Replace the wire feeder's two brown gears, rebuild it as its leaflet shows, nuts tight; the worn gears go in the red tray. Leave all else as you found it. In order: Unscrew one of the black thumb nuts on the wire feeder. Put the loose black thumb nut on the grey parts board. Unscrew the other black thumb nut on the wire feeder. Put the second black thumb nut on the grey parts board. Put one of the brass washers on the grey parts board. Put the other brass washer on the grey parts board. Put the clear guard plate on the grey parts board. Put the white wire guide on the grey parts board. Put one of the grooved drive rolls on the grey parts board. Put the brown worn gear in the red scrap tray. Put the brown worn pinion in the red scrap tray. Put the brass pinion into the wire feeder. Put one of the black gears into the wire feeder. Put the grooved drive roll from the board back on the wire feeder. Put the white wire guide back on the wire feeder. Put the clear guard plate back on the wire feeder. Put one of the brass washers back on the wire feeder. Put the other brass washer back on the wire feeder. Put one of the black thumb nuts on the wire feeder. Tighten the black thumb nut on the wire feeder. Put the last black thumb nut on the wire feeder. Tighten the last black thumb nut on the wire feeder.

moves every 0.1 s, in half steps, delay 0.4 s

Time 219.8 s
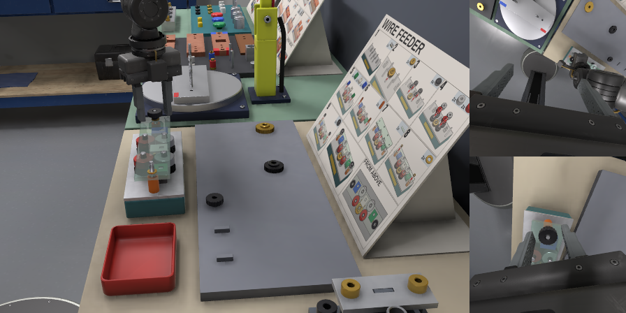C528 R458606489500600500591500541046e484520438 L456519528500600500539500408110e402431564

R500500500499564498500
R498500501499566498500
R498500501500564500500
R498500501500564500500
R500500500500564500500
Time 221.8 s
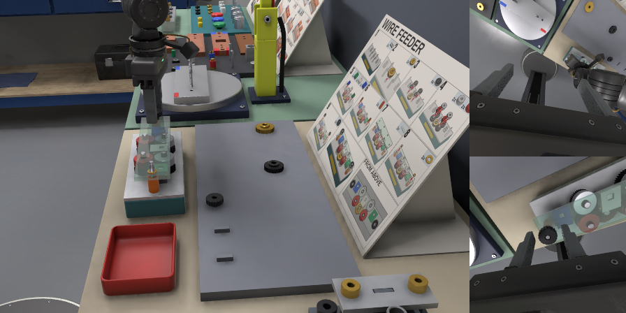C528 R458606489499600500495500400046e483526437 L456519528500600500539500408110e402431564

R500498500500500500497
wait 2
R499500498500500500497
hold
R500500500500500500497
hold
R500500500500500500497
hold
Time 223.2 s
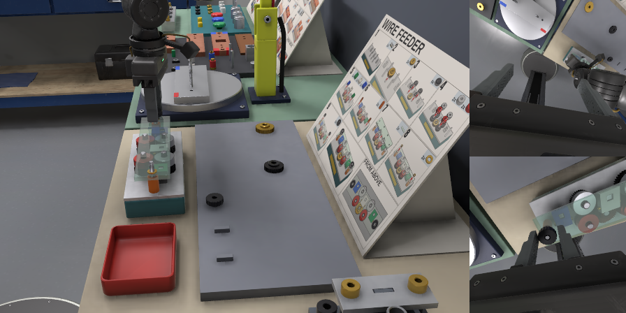C528 R458606489500600500495500400030e483526437 L456519528500600500539500408110e402431564

hold
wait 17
R500500500500482500500
R500500500500450500500
R500500500500426500500
R502500499500418500500
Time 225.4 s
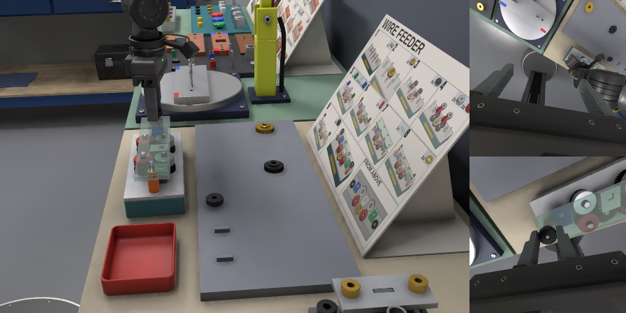C528 R458606489499600500495500400029e483526437 L456519528500600500539500408110e402431564

R502500499500416500500
R502500499500414500500
R500500500500416500500
R500500500500416500500
R500500500500416500500
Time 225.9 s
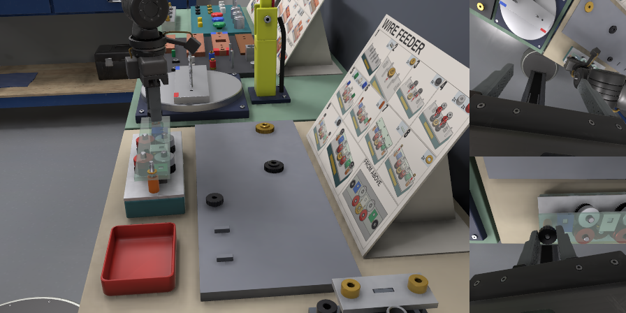C528 R458606489499600500546500411029e483525437 L456519528500600500539500408110e402431564

R500500500500416500500
R500500500500416500500
R500500500500416500500
R500500500500414500500
R500500500500416500500
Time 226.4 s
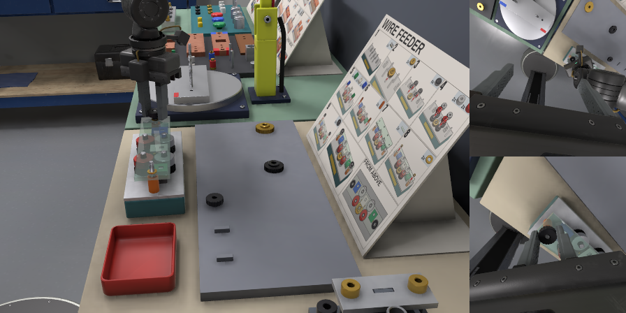C528 R458606489500600499594500466029e483523438 L456519528500600500539500408110e402431564

R500500500500416500500
R500500500500416500500
R500500500500416500500
R500500500500416500500
R500500500500416500500
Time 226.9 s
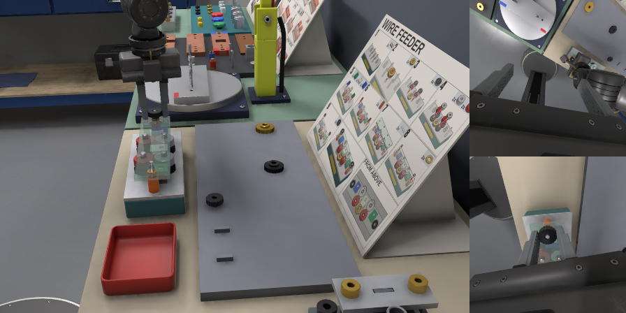C528 R458606489500600499592500539029e484522438 L456519528500600500539500408110e402431564

R500500500500416500500
R500500500500416500500
R500500500500434500500
R500500500500466500500
R500500500500490500500
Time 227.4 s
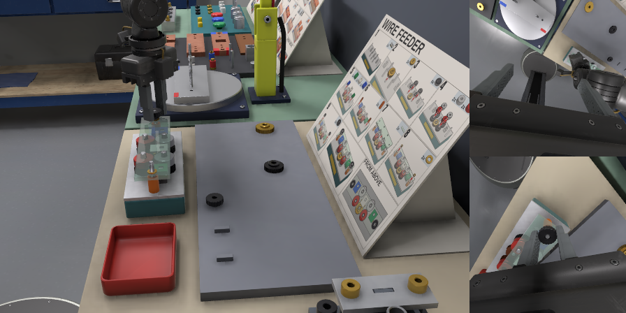C528 R458606489501600500541500591029e484521438 L456519528500600500539500408110e402431564

hold
hold
hold
hold
R500498500e501490502
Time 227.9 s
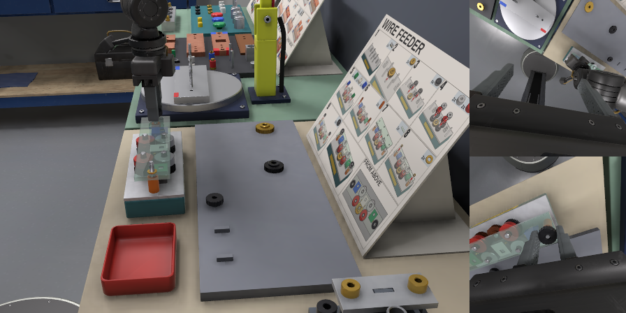C528 R458606489501600500504500600029e484521438 L456519528500600500539500408110e402431564

hold
R500500500
hold
hold
hold
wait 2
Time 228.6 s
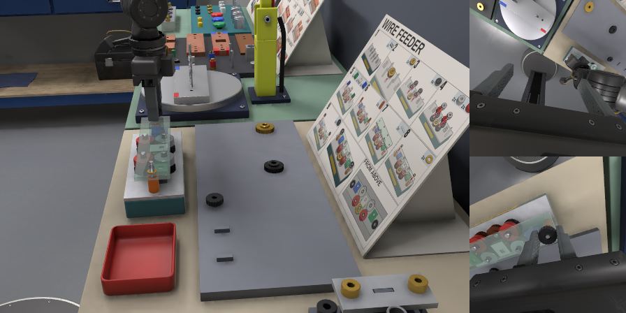C528 R458606489501600500504500600029e484520439 L456519528500600500539500408110e402431564

hold
hold
hold
hold
hold
hold
hold
hold
hold
hold
hold
R500500500500500500517
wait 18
R500500500500500500497
hold
hold
R498500501500500500497
hold
R500500500500500500497
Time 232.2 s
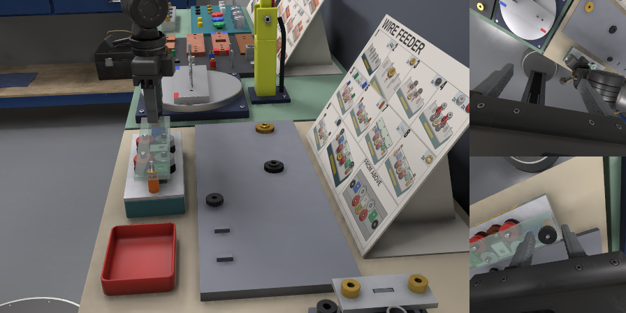C528 R458606489501600500504500600046e484520439 L456519528500600500539500408110e402431564

hold
R500498500500500500497
hold
R500500500500500500497
hold
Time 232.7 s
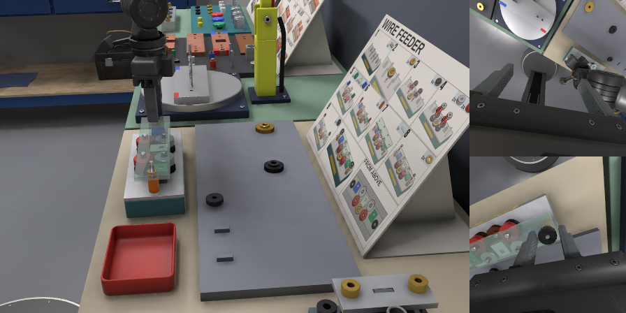C528 R458606489501600500504500600037e484520439 L456519528500600500539500408110e402431564

R500500500500500500497
hold
R498500501500500500497
hold
hold
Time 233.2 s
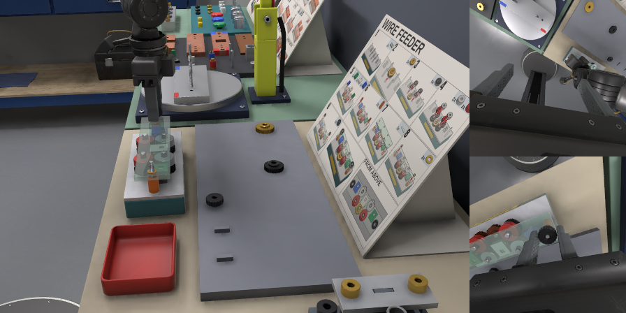C528 R458606489501600500504500600029e484520438 L456519528500600500539500408110e402431564

hold
hold
hold
hold
R500498500
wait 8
R500500500500500500516
hold
hold
hold
hold
hold
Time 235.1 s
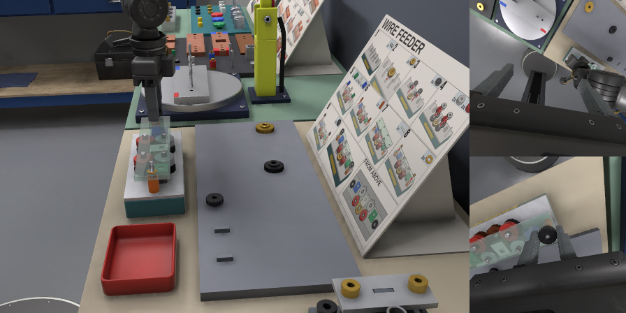C528 R458606489501600500504500600038e484520438 L456519528500600500539500408110e402431564

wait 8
R498500501500510500500
R498500501500534500500
R500500500500554500500
R500500500500564500500
R500498500500566500500
R500498500500564500500
